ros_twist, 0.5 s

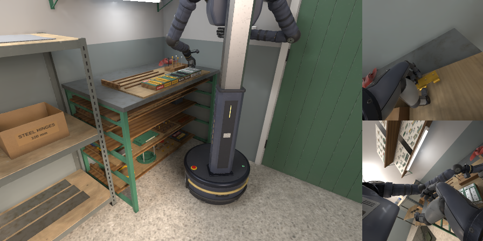R 235 -7 1221, -75 66 9, 66 75 -1, 45, tips 15 17 124, 21 77 125, 4 77 125, -12 78 122, -27 80 109. L 550 153 867, -4 -8 -100, -87 49 0, 17, tips 17 -23 106, 17 -68 107, 6 -44 73, -10 -40 65, -21 -39 58. Base. Camera -1298 386 1314, 88 -6 -46, -6 -100 1

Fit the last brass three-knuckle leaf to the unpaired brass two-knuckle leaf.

right_twist: {linear: {x: 0.000, y: 0.000, z: 0.000}, angular: {x: 0.00, y: 0.00, z: 0.00}}
right_gripper: {position: 0.045}
right_thumb: {thumb_x: 0.000, thumb_y: 0.000, thumb_z: 0.000}
right_index: {index_x: 0.000, index_y: 0.000, index_z: 0.000}
right_middle: {middle_x: 0.000, middle_y: 0.000, middle_z: 0.000}
right_ring: {ring_x: 0.000, ring_y: 0.000, ring_z: 0.000}
right_little: {little_x: 0.000, little_y: 0.000, little_z: 0.000}
left_twist: {linear: {x: 0.000, y: 0.000, z: 0.000}, angular: {x: 0.00, y: 0.00, z: 0.00}}
left_gripper: {position: 0.002}
left_thumb: {thumb_x: 0.000, thumb_y: 0.000, thumb_z: 0.000}
left_index: {index_x: 0.002, index_y: 0.004, index_z: -0.001}
left_middle: {middle_x: 0.000, middle_y: 0.000, middle_z: -0.008}
left_ring: {ring_x: 0.000, ring_y: 0.000, ring_z: -0.007}
left_little: {little_x: 0.001, little_y: 0.000, little_z: -0.006}
cmd_vel: {linear: {x: 0.000, y: 0.000}, angular: {z: 0.000}}
